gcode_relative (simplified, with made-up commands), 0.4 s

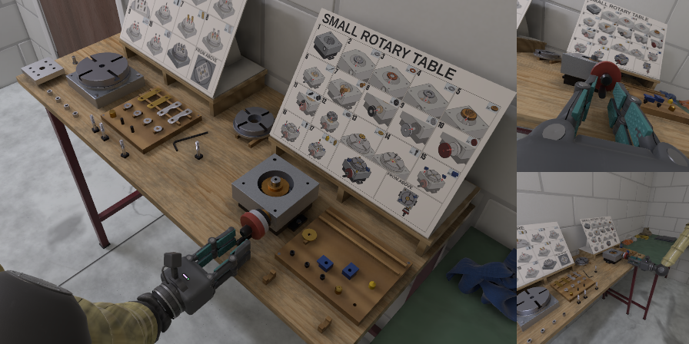R 557 -566 900, 100 -7 0, -7 -100 0, 30. Base. Camera 181 -946 1650, 53 45 -71, 65 -76 0

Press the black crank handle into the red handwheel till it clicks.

G91 G1 X-17.8 Y2.6 Z1.8
